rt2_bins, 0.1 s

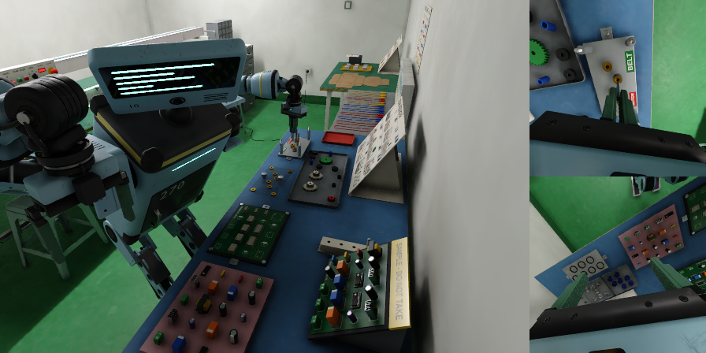R 379 -395 345, 0 0 -100, 0 100 0, 110. L 120 648 101, 0 0 -100, -100 9 0, 6. Base. Camera 843 -562 682, -51 69 -51, 81 58 -2

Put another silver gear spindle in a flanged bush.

0 128 128 128 128 128 128 0 128 128 126 128 128 128 254 128 128 128
